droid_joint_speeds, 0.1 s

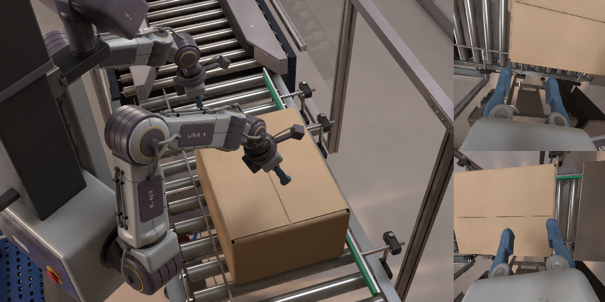R joints 169 -14 -6 120 -8 -28 25, 407 -229 349, 37 -14 -92, -35 -94 0, 53. L joints 148 -14 16 81 -9 -58 -10, 452 41 349, 10 -8 -99, -62 -78 0, 55. Torso joints 480. Base. Camera -271 -737 1369, 48 46 -75, 65 -76 -5

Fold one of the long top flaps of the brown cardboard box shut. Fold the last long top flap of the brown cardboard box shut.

[0.01, -0.03, 0.00, 0.02, -0.03, 0.01, 0.03, 0.00, 0.01, 0.00, 0.00, 0.04, 0.00, 0.02, 0.00, 0.01, 0.004, 0.000, 0.000, 0.00]
